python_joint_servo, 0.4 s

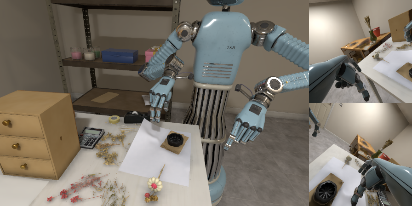R joints -4 41 -12 143 3 -87 51, 404 -261 145, 0 0 -100, 95 -31 0, 92, tips 16 35 127, 26 143 127, 7 144 127, -9 63 72, -20 61 62. L joints 53 53 -69 112 24 -41 72, 517 0 127, -8 -25 -97, -90 43 -4, 48, tips 16 -39 127, 16 -138 128, 7 -69 81, -9 -62 72, -21 -61 62. Torso joints 411. Camera 1050 -206 493, -90 -12 -42, -15 99 3
right.servo_j([-0.062, 0.718, -0.202, 2.496, 0.050, -1.527, 0.898])
right.gripper.move(0.092)
right.move_thumb(0.016, 0.035, 0.127)
right.move_index(0.026, 0.143, 0.127)
right.move_middle(0.007, 0.144, 0.127)
right.move_ring(-0.009, 0.063, 0.072)
right.move_little(-0.020, 0.061, 0.062)
left.servo_j([0.932, 0.917, -1.213, 1.962, 0.422, -0.710, 1.261])
left.gripper.move(0.048)
left.move_thumb(0.016, -0.039, 0.127)
left.move_index(0.016, -0.138, 0.128)
left.move_middle(0.007, -0.069, 0.081)
left.move_ring(-0.009, -0.062, 0.072)
left.move_little(-0.021, -0.061, 0.062)
torso.move(0.411)

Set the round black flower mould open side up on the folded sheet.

right.servo_j([-0.086, 0.479, 0.004, 2.509, 0.071, -1.562, 0.588])
right.move_thumb(0.016, 0.034, 0.126)
right.move_little(-0.020, 0.060, 0.062)
left.servo_j([0.932, 0.917, -1.212, 1.964, 0.422, -0.712, 1.262])
left.move_ring(-0.009, -0.063, 0.072)
left.move_little(-0.020, -0.061, 0.062)
